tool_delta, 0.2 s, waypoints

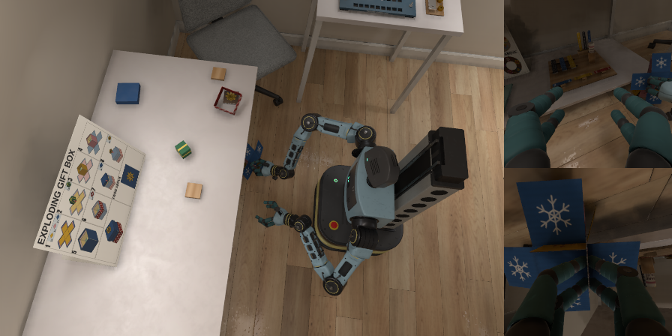R 56 1982 794, -78 51 37, -47 -8 -88, 0, tips 18 -6 129, 19 5 130, -19 7 130, -19 -4 130. L 98 1807 481, -79 49 37, 47 9 88, 70, tips 18 43 131, 19 -43 131, -19 -43 131, -19 43 131. Base. Camera 2118, 2 93 37, 100 -2 0

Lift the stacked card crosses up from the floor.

R512497473500500500500t500517490i500469477m500472481r500527481 L500500500500500500501t500500500i500500500m500500500r500500501 B500500500
